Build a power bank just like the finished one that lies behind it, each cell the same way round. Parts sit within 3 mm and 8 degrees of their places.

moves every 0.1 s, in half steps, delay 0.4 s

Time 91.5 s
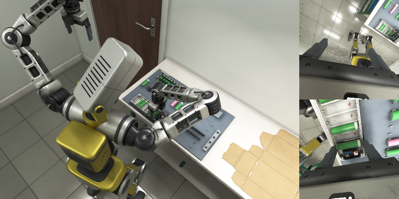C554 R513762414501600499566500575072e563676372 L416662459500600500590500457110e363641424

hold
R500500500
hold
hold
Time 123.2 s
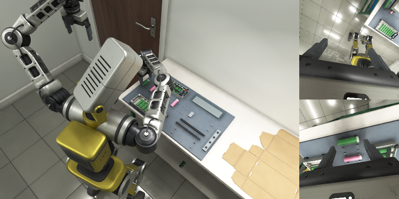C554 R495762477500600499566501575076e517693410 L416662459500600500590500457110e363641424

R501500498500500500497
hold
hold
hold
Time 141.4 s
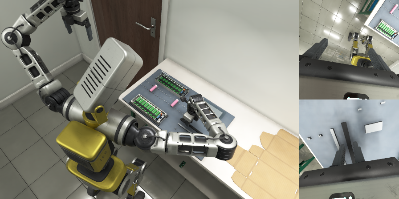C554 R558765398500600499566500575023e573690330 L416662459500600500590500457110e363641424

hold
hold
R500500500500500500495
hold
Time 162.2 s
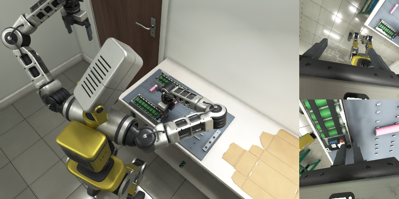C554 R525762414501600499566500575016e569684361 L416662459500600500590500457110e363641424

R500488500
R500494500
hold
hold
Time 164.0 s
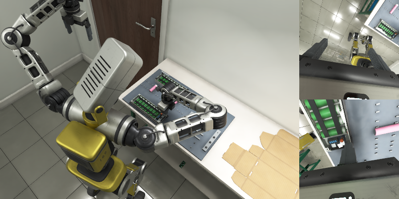C554 R525762414501600500566500575000e569684361 L416662458500600500590500457110e363641424

R552472471
R579480454500500500504
R591492448
R593500452500500500506
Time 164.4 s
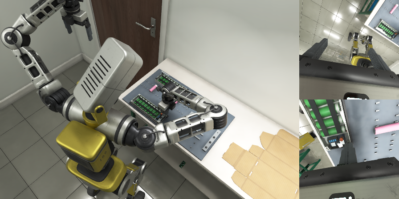C554 R527759413500600499566500575006e569682358 L416662459500600499590500457110e362641424

R593502452
R593502452500500497503
R595502453
R595504453500500500504
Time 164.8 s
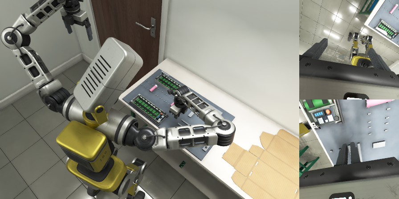C554 R546757402500600499566500575013e573686337 L417662459500600500590500457110e362641424

R596502452
R594500451498500499503
R592502454
R587506457
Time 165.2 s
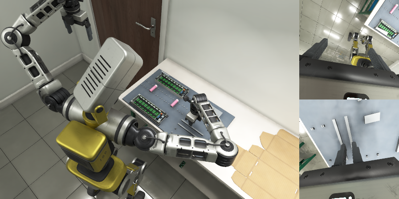C554 R566758392500600500566500575020e571691321 L416662459500600500590500457110e362641424

R566520465
R544532475
R522536487
R508532496500500500504
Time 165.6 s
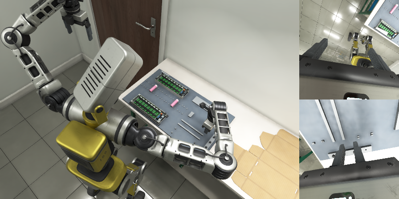C554 R586758382500600499566500575023e569694312 L416662459500600500590500457110e362641424

R500520500
R499506502501500498497
hold
hold
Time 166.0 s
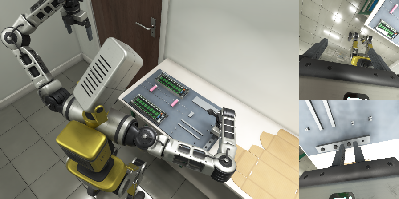C554 R592765378500600499566501575027e568694312 L416662459500600500590500457110e362641424

R500500500
hold
hold
hold
R498500499
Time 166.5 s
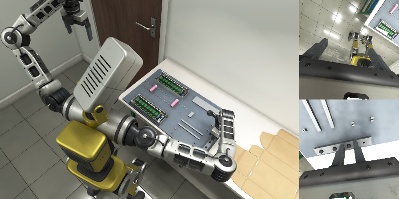C554 R592766378501600500566500575024e568694312 L416662459500600500590500457110e362641424

hold
hold
R500500500500500500476
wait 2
R500500500
hold
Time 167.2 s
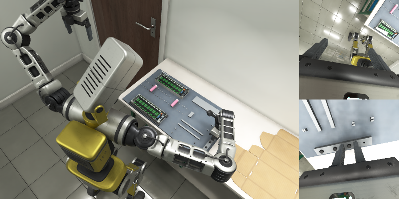C554 R592766378501600500566500575011e568694311 L416662459500600500590500457110e362641424

hold
R498478499
R490456503
R465450516
R438458533
R418474543
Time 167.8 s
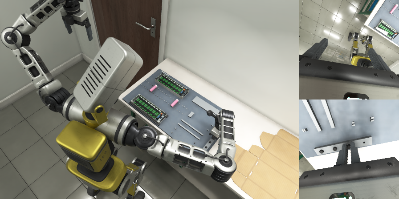C554 R592764378501600500566500575010e568694311 L417662459500600500590500457110e362641424

R408490543
R406496542
R405494544
R405494547e512480561
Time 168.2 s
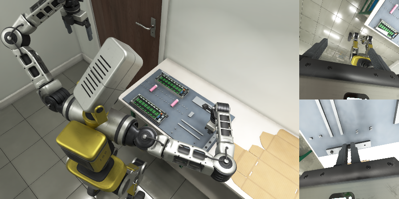C554 R580755384501600500566499575010e569693313 L416662459500600500590500457110e362641424

R405496547e511476568
R407498548
R405500547
R405500547
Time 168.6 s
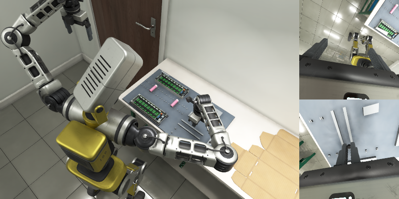C554 R559754394501600499566500575010e572691323 L416662459500600500590500457110e362641424

R404498545
R404498545e483482600
R407498545e475482601
R408500546e469488599
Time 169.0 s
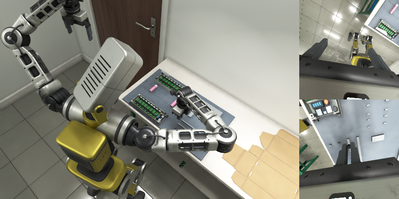C554 R539754404501600499566500575010e573687342 L416662459500600500590500457110e362641424

R405500547e457490600
R405500547
R407498545
R407496545
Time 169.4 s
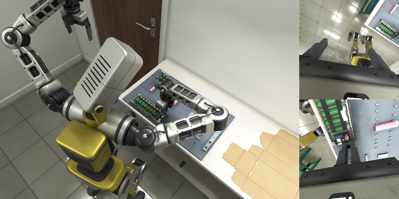C554 R518754414501600499566500575010e568683364 L416662459500600500590500457110e362641424

R406496545
R405496547
R408498546
R422508541e435504551
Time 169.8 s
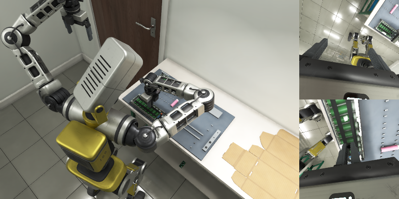C554 R498753424501600499566500575010e556682384 L417662459500600500590500457110e363641424

R443520533e448508536
R470528517
R491532506
R499522502
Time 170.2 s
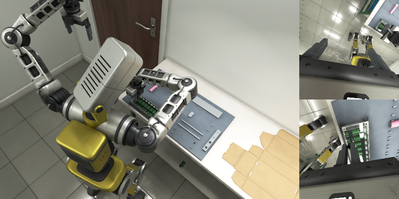C554 R479754434501600499566500575010e540683399 L416662459500600500590500457110e362641424

hold
hold
hold
R502502501
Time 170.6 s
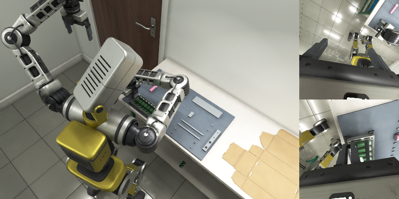C554 R475759436501600499566500575010e536686402 L417662459500600500590500457110e363641424

R502506501
R502508501
R502506501
hold
R501504498
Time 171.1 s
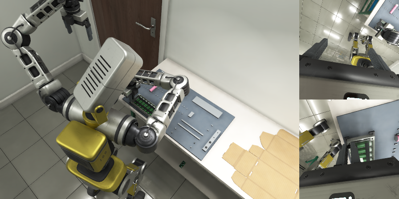C554 R475760437501600500566500575010e536687402 L416662459500600500590500457110e363641424

R500510500
R502516501
R502514501
hold
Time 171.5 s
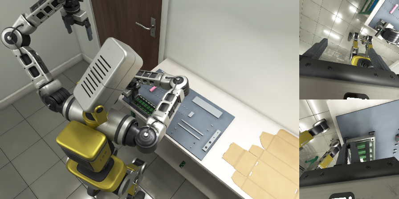C554 R475761437501600500566500575010e536687402 L416662458500600500590500457110e363641424

hold
R502504501
R502502501500502500514
R503502502500502500506
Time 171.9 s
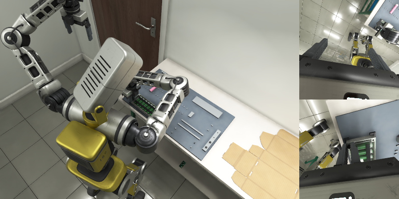C554 R475762437501600499566500575010e536688402 L416662458500600500590500457110e362641424

R502500501500500500500
R500500500
R500498500
R500492500
R498486499
R498488499
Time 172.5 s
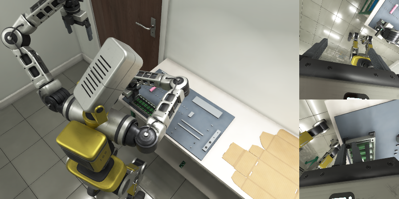C554 R475762437501600499566500575016e536688402 L416662459500600500590500457110e363641424

R500494500
hold
hold
R500500500500500500484
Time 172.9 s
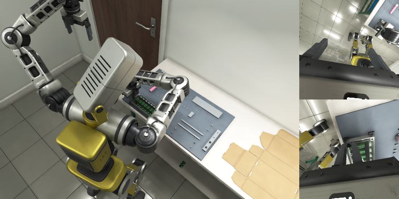C554 R475760437500600499566500575016e536687402 L416662459500600500590500457110e363641424

hold
hold
hold
hold
R500508500
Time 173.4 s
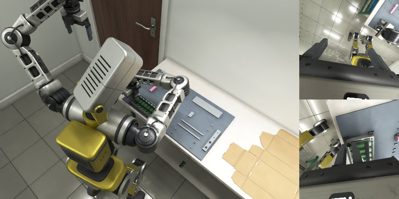C554 R475760437500600499566500575000e536687402 L416662459500600500590500457110e363641424

R500516500
R498518499
R498524499
hold
hold
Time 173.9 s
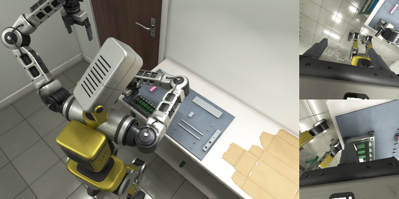C554 R475761437501600500566500575000e536687402 L416662458500600500590500457110e363641424

R506498495
R518480486500500500514
R544474471500500500507
R571478455500500500494
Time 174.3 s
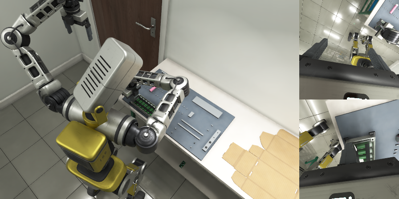C554 R475762437501600500566500575000e536688402 L416662458500600500590500457110e362641424

R585492449
R588498449500500500504
R591500448e573492419
R592500447498500499503e567492413
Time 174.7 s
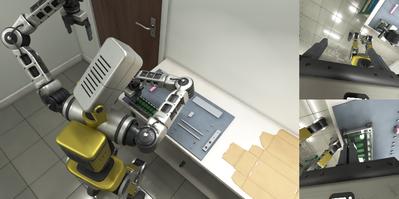C554 R484758431501600500566500575005e545685396 L416662459500600500590500457110e363641424

R589500447e561496408
R588500449e551498405
R587500450
R587498450500500500504
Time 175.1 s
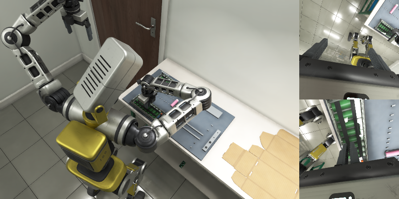C554 R504757419500600500566500575010e561684378 L416662459500600500590500457110e362641424

R587498447
R588500446
R588502446498500499500
R588502446498500499504
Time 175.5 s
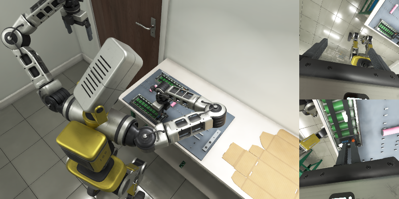C554 R523757408500600500566500575014e570685356 L416662459500600500590500457110e363641424

R588502446
R588502446
R587500447
R588498449498500499504
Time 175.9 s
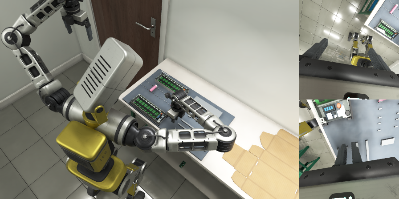C554 R541757396500600500566500575018e573689332 L416662459500600500590500457110e363641424

R588500449
R587502450
R587504450
R584508455
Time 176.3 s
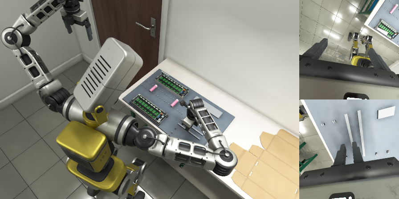C554 R561757384500600500566500575022e569694313 L416662459500600500590500457110e363641424

R565522463
R544534475500500500505
R521536488
R507532498
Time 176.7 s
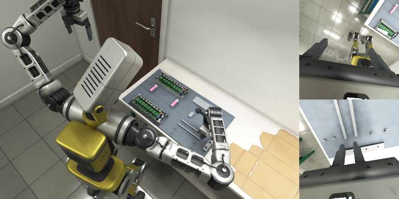C554 R579758373500600500566500575022e564696303 L416662459500600500590500457110e363641424

R500520503
R499506502500500500505
R500500500500500500497
hold
